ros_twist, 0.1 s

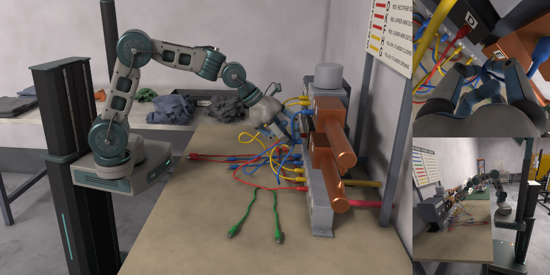R 618 56 178, 63 15 -77, 24 -97 1, 3, tips 0 -12 158, 26 0 158, 0 11 157, 23 0 98. Base. Camera 758 -962 601, -35 86 -38, 93 36 -2

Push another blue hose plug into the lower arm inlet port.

twist: {linear: {x: 0.021, y: -0.012, z: -0.030}, angular: {x: 0.00, y: 0.00, z: 0.00}}
gripper: {position: 0.000}
thumb: {thumb_x: 0.000, thumb_y: 0.000, thumb_z: 0.000}
index: {index_x: 0.000, index_y: 0.000, index_z: 0.000}
middle: {middle_x: 0.000, middle_y: 0.000, middle_z: 0.000}
ring: {ring_x: 0.000, ring_y: 0.000, ring_z: 0.000}
cmd_vel: {linear: {x: 0.000, y: 0.000}, angular: {z: 0.00}}
